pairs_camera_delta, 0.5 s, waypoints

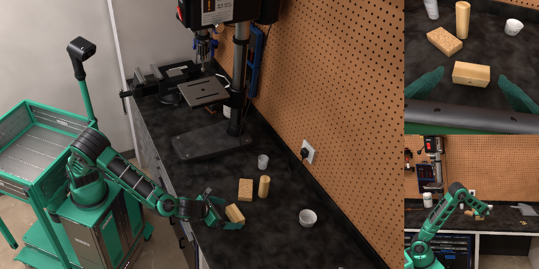R 119 330 1526, 68 23 69, 47 59 -66, 128. Camera 1329, -1 -74 -68

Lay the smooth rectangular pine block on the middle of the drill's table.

position x=+23 y=+13 z=+29 rotation rx=+0.1 ry=+0.5 rz=+0.1
